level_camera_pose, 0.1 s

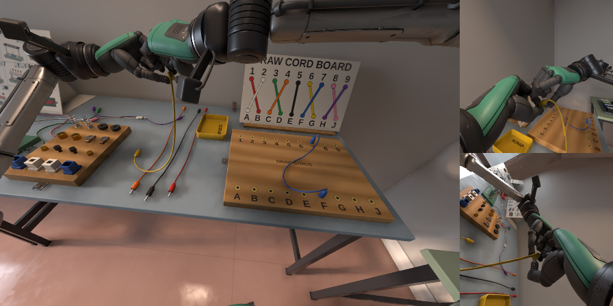R -125 119 365, -27 75 60, -86 -47 21, 13, tips 17 27 106, 17 67 108, 6 43 74, -10 40 66, -22 39 59. L -130 112 364, 86 47 -20, -49 66 -57, 1, tips 15 -35 124, 16 -57 126, 6 -45 63, -10 -43 56, -22 -41 51. Base. Camera 1164, 4 69 73, 100 -6 0
R469530341473575560414453521013t500500500i500500500m500500500r500500500l500500500 L468528341586547480451566443001t500500500i500500500m500500500r500500500l500500500 B500500500

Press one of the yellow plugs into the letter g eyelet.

R469530341473575560414453521006t501505500i501494499 L468528341586547480451566443000t502487496i502512496l501500500
